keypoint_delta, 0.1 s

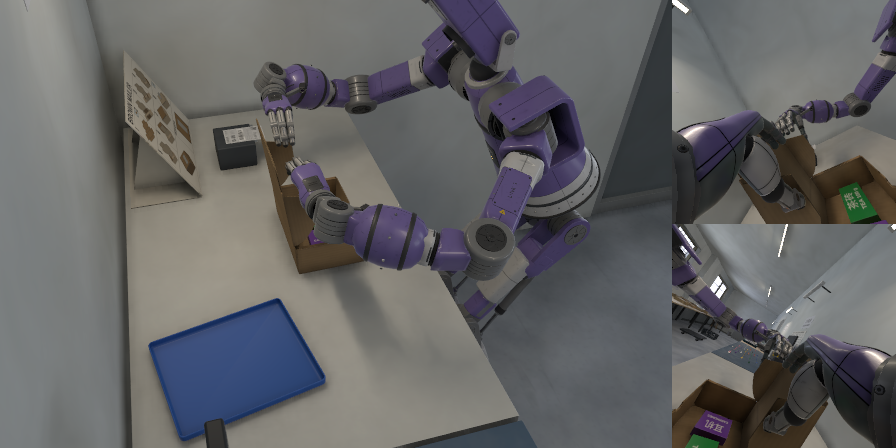R -115 839 1308, 18 73 -66, 8 -68 -73, 75, tips 15 1 124, 21 92 125, 4 92 125, -12 93 121. L -64 838 1129, -20 73 65, 32 68 -66, 76, tips 15 -1 124, 21 -92 125, 4 -92 125, -12 -93 122. Base. Camera 1063, 0 64 77, 100 0 0

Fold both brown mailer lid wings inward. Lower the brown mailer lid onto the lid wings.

R491501519496495488512496503t500501500i500500500m500500500r500500500 L504501479489495509512496505t500498500i500500500m500499500r500500500 B500500500
